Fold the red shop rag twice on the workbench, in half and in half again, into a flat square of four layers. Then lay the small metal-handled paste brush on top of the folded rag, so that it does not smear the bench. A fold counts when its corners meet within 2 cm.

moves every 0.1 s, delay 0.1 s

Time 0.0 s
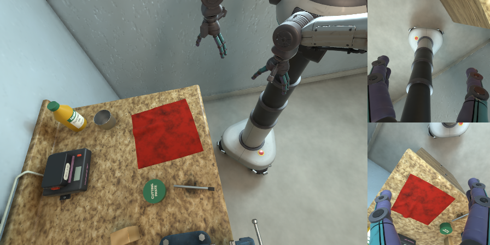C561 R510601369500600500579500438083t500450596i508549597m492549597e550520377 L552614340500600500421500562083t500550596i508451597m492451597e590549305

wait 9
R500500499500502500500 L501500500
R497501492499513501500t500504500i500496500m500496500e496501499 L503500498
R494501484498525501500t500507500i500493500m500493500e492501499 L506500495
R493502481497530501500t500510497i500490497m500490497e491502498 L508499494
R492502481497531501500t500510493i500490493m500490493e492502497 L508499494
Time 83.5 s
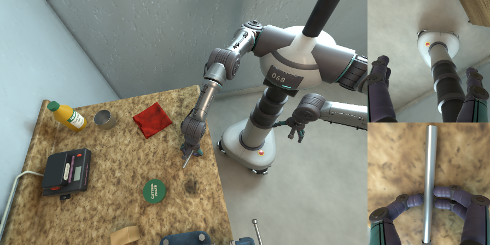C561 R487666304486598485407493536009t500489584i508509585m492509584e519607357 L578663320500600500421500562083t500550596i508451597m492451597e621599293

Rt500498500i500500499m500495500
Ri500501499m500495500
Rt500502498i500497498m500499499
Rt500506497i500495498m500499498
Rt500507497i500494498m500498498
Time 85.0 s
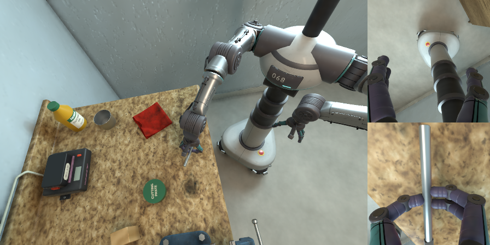C561 R487656304486598484406492534005t500490583i508507585m492506584e520601358 L578663320500600500421500562083t500550596i508451597m492451597e621599293

hold
hold
R492497509500508500500t500504499i500495497
R483494517499516501500
R480494520498518501500
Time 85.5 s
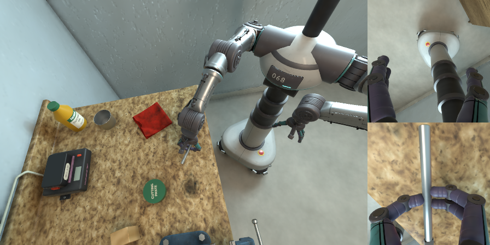C561 R483654308484598485411492545005t500490584i508507585m492506584e519599360 L578663320500600500421500562083t500550596i508451597m492451597e621599293

R480494520498518501500
R480493519498519501500
R480493519498519501500
R480493519498518501500
R480494520498518501500
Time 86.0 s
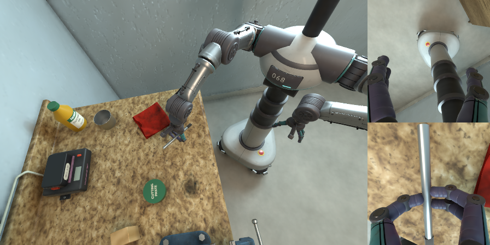C561 R473651317478597488430493571005t500490584i508507585m492506584e517595363 L578663320500600500421500562083t500550596i508451597m492451597e621599293

R480495520498519501500
R481497519498519501500
R481500519498518501500e491501508
R480502519498518501500
R480503519498519501500
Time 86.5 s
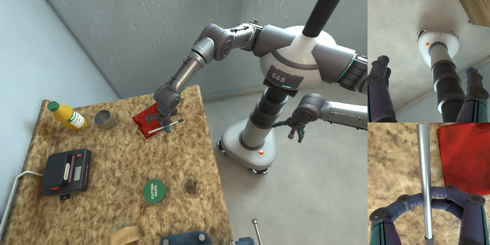C561 R462650328473596492459496591005t500490584i508507585m492506584e514594367 L578663320500600500421500562083t500550596i508451597m492451597e621599293

R481504519498519501500
R481505520498518501500
R481506520498518501500
R480505519498518501500
R481506519498518501500
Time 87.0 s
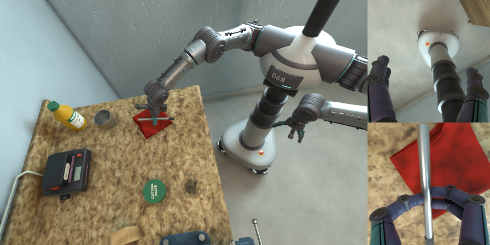C561 R451653339470595499493499600005t500490584i508507585m492506584e509598370 L578663320500600500421500562083t500550596i508451597m492451597e621599293

R484509516498516501500
R487512512499512500500
R492516506500506500500
R497519502500502500500
R499516500
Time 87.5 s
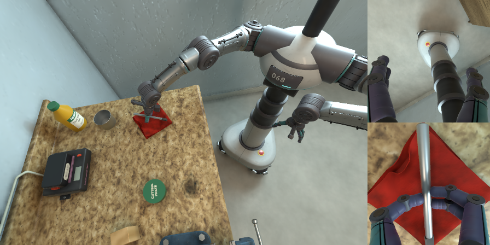C561 R444659345470595504515501599005t500490584i508507585m492506584e504607371 L578663320500600500421500562083t500550596i508451597m492451597e621599293

R500510500
R500505500t500505497i500495496m500497499
hold
hold
R501500500t500504498i500496498
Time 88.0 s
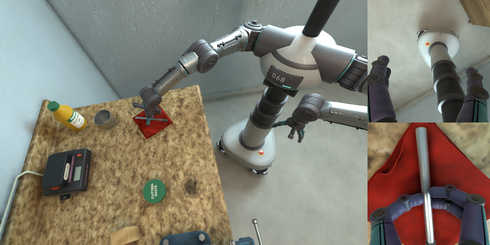C561 R444664345470595503515501599005t500490584i508506584m492506585e503610371 L578663320500600500421500562083t500550596i508451597m492451597e621599293

Rt500501499i500498499m500499499
R500500500t500499500i500501500m500501500
hold
Rt500499500m500501500
Rt500499500i500502500m500501500
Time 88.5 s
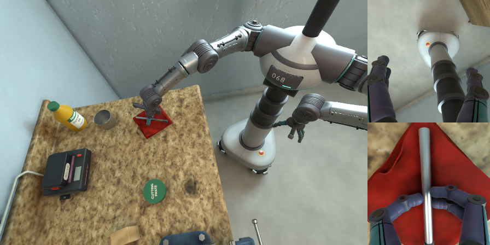C561 R444664345470595503515501599007t500488584i508507584m492507585e503610371 L578663320500600500421500562083t500550596i508451597m492451597e621599293

R500498500t500497500i500504500m500503500
R500495500t500494500i500508501m500508500
R502487501t500491500i500510501m500511500
R504479502t500492501i500510501m500510500
R507474504t500495500i500507500m500507500
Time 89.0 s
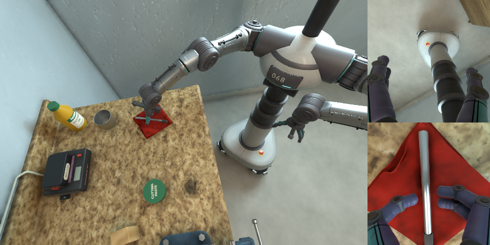C561 R444658345470595503515501599025t500480585i508517585m492517585e504606371 L578663320500600500421500562083t500550596i508451597m492451597e621599293

R511472507
R522470512
R532468517
R537466520
R537467521
